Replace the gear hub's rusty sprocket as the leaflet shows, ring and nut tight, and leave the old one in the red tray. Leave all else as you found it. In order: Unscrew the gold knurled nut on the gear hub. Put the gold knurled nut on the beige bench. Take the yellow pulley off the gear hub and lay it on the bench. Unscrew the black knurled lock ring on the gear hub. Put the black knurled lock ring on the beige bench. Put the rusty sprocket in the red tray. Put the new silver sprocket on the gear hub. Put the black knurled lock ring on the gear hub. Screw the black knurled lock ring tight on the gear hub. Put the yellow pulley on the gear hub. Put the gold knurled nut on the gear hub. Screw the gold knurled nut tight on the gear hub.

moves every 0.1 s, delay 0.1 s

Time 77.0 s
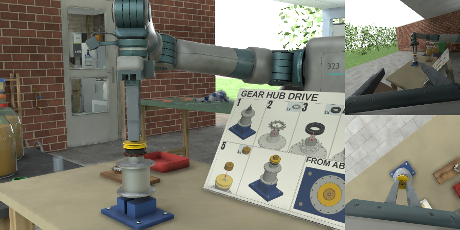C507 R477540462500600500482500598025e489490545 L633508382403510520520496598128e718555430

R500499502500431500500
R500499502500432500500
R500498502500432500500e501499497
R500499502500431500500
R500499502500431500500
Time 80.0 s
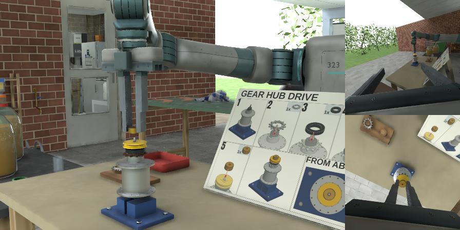C507 R477535462500600500588500452025e489489544 L633508382403510520520496598128e718555430

hold
R503497510500502500500e498498506
R505496520500505500500e494498517
R508494536500511500500e489494534
R510494549500517500500e487491547
R513495559500521500500e487493555
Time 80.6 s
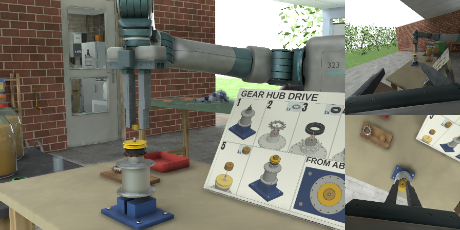C507 R479534471499600499582500442025e486487555 L633508382403510520520496598128e718555430

R515498564501523499500
R517506563501523498500
R517515560501524498500
R515529552501524499500
R511540542501524499500
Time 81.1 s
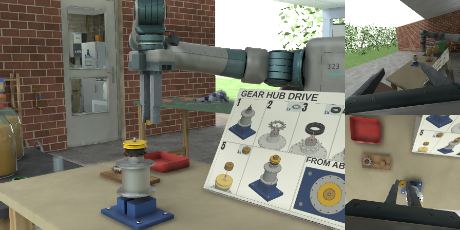C507 R485536495499600500559500420025e482489576 L633508382403510520520496598128e718555430

R508551530501524499500
R505558519500524499500e499520520
R504561510500523499500
R502561504499523500500
R502556501499523500500
